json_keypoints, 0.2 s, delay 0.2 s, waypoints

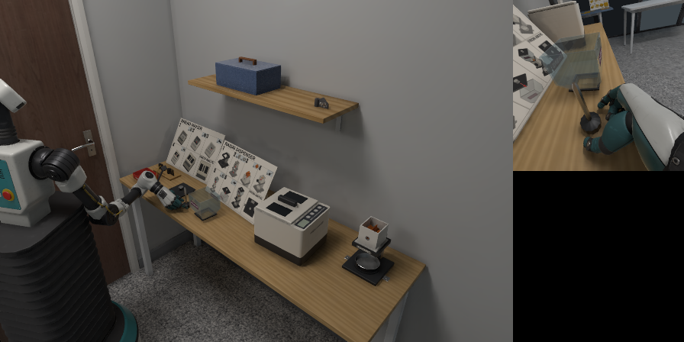R 471 -428 783, 44 -55 -70, -78 -62 0, 39, tips 15 10 125, 15 84 126, 6 44 74, -10 40 66, -22 39 60. Base. Camera -944 -1134 1804, 86 19 -48, 22 -98 0
{"arm": {"points": [417.7, -361.4, 867.9, 494.1, -409.5, 783.5, 447.8, -446.5, 783.4], "thumb": [14.9, 9.7, 124.8], "index": [15.0, 84.0, 125.7], "middle": [6.1, 43.7, 74.2], "ring": [-9.8, 40.2, 66.0], "little": [-21.5, 39.0, 59.8]}, "base": [0.0, 0.0, 0.000]}

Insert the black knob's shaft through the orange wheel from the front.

{"arm": {"points": [423.7, -369.4, 859.0, 497.3, -418.6, 773.9, 456.7, -451.7, 774.0], "thumb": [15.4, 16.1, 123.8], "index": [15.5, 76.3, 125.2], "middle": [5.8, 43.8, 74.3], "ring": [-9.9, 40.0, 65.2], "little": [-21.6, 39.1, 58.9]}, "base": [0.0, 0.6, 0.000]}
